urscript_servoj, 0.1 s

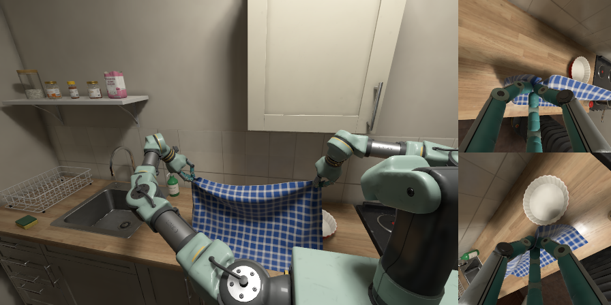R joints 113 16 -95 91 -121 92 35, 592 3 350, 47 13 -87, -84 -22 -49, 1, tips 0 -8 148, 4 5 148, -9 6 149. L joints 103 64 -82 48 -104 104 -89, 580 563 335, 47 -34 -82, 58 -58 57, 4, tips 0 7 147, 11 -6 147, -8 -7 147. Torso joints 484. Camera -209 175 786, 90 23 -37, 23 -97 -3
servoj([1.9750, 0.2818, -1.6508, 1.5856, -2.1075, 1.6018, 0.6033]) # right
rq_move(253) # right
set_thumb([0.000, -0.008, 0.148]) # right
set_index([0.004, 0.005, 0.148]) # right
set_middle([-0.009, 0.006, 0.149]) # right
servoj([1.8042, 1.1215, -1.4287, 0.8387, -1.8231, 1.8151, -1.5615]) # left
rq_move(248) # left
set_thumb([0.000, 0.007, 0.147]) # left
set_index([0.011, -0.006, 0.147]) # left
set_middle([-0.008, -0.007, 0.147]) # left
set_torso([0.484])

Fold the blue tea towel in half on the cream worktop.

servoj([1.8671, 0.2492, -1.6807, 1.4518, -2.1518, 1.5001, 0.5584]) # right
rq_move(236) # right
set_thumb([0.000, 0.010, 0.139]) # right
set_index([-0.016, -0.009, 0.134]) # right
set_middle([0.011, -0.006, 0.135]) # right
servoj([1.6274, 1.1142, -1.3371, 0.9075, -1.7647, 1.4975, -1.3855]) # left
rq_move(251) # left
set_thumb([0.000, -0.008, 0.139]) # left
set_index([-0.007, 0.004, 0.135]) # left
set_middle([0.009, 0.005, 0.135]) # left
